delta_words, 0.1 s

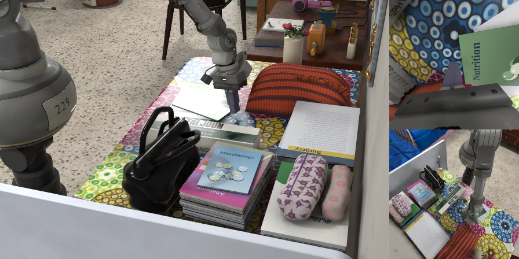R 98 744 1327, 16 98 -12, -77 21 60, 0. Camera 769, -2 52 85, 100 4 0

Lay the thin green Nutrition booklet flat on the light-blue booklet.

R left 1 down 3 tipaway 0
